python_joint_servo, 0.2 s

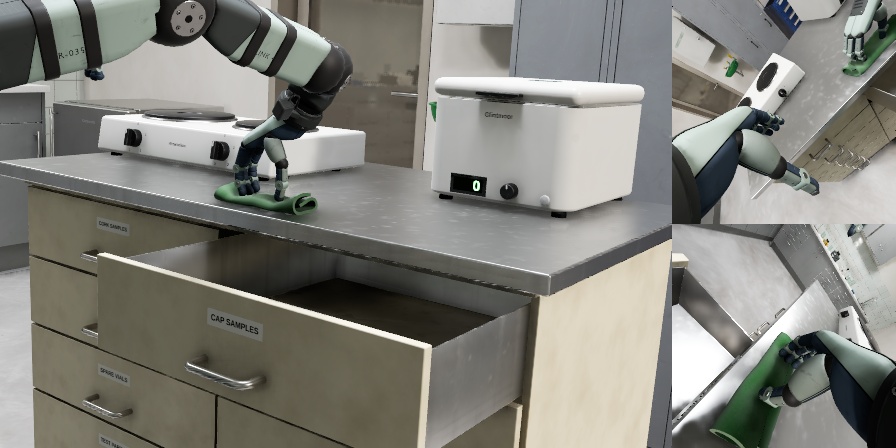R joints 115 23 16 50 -37 -71 -68, 596 -221 187, -1 -1 -100, -1 100 -1, 50, tips 12 8 104, 18 70 105, 3 71 105, -11 71 102. L joints 151 13 67 108 67 -17 3, 460 34 338, 0 0 -100, -100 0 0, 81, tips 13 10 103, 18 -89 104, 3 -89 105, -11 -90 102. Torso joints 664. Camera -292 -1030 388, 78 59 -20, 61 -79 5
right.servo_j([2.008, 0.407, 0.274, 0.869, -0.652, -1.242, -1.190])
right.gripper.move(0.050)
right.move_thumb(0.012, 0.008, 0.104)
right.move_index(0.018, 0.070, 0.105)
right.move_middle(0.003, 0.071, 0.105)
right.move_ring(-0.011, 0.071, 0.102)
left.servo_j([2.638, 0.233, 1.171, 1.878, 1.167, -0.302, 0.052])
left.gripper.move(0.081)
left.move_thumb(0.013, 0.010, 0.103)
left.move_index(0.018, -0.089, 0.104)
left.move_middle(0.003, -0.089, 0.105)
left.move_ring(-0.011, -0.090, 0.102)
torso.move(0.664)

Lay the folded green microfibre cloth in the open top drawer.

right.servo_j([1.995, 0.405, 0.269, 0.867, -0.654, -1.230, -1.197])
right.move_index(0.018, 0.071, 0.105)
right.move_middle(0.004, 0.071, 0.105)
left.servo_j([2.638, 0.232, 1.171, 1.876, 1.167, -0.302, 0.052])
